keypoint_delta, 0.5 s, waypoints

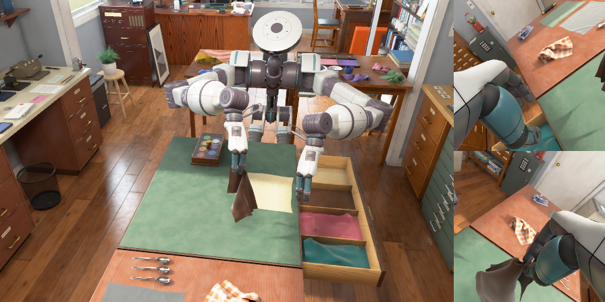R 43 762 1047, -1 100 -4, -3 -4 -100, 0, tips 21 52 152, 28 70 154, 7 66 153. L 278 842 1018, 0 100 -4, 24 4 97, 50, tips 21 -23 153, 30 -93 155, 6 -93 155. Base. Camera 1849, 0 55 84, 100 0 0

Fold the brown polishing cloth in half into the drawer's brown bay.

R501500501499499500498499500t505533484i501476489m500490495 L501499501499501494501501503t500500500i500500500m500501500 B500500500
